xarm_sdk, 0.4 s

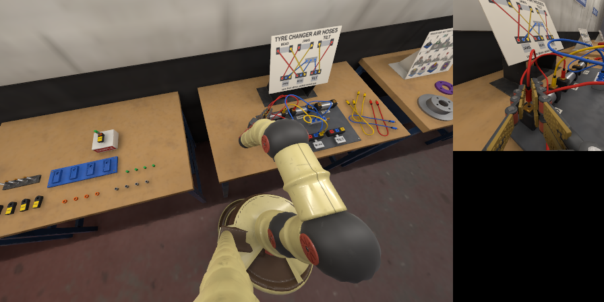R 683 61 110, 91 -39 -17, -40 -92 0, 12. Base. Camera 36 204 859, 41 7 -91, 18 -98 0
arm.set_servo_cartesian([683.1, 61.2, 109.9, -180.0, -80.5, -23.4])
arm.set_gripper_position(75)
base.move(0.0, 0.0, 0.0)

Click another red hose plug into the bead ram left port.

arm.set_servo_cartesian([682.7, 62.1, 107.6, -180.3, -80.5, -23.1])
arm.set_gripper_position(0)
base.move(0.0, -0.1, 0.0)
